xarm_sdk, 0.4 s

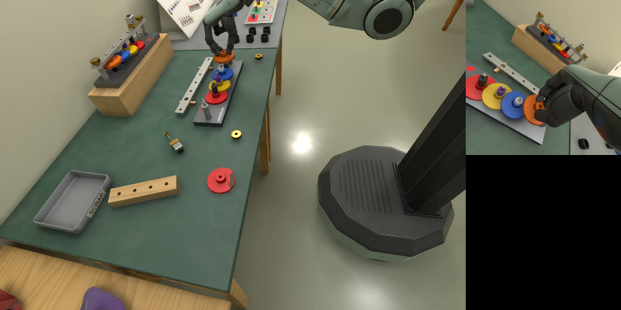R 688 -55 924, 5 -1 -100, 100 -2 5, 14, tips 20 37 149, 31 72 150, 8 69 150, -13 51 67. Base. Camera 448 663 1310, 24 -58 -78, -97 -20 -15
arm.set_servo_cartesian([688.0, -54.8, 924.0, 177.2, 0.4, 88.7])
arm.set_gripper_position(102)
arm.move_thumb(19.6, 37.4, 149.1)
arm.move_index(30.9, 71.6, 150.4)
arm.move_middle(8.2, 68.8, 150.0)
arm.move_ring(-13.4, 51.3, 67.5)
base.move(0.0, 0.0, 0.0)

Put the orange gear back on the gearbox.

arm.set_servo_cartesian([689.1, -56.7, 922.9, 177.2, 0.4, 88.7])
arm.set_gripper_position(4)
arm.move_thumb(21.1, 49.4, 146.1)
arm.move_index(29.7, 65.4, 148.5)
arm.move_middle(7.9, 64.3, 148.0)
arm.move_ring(-13.4, 51.4, 67.4)
base.move(0.1, 0.0, 0.0)
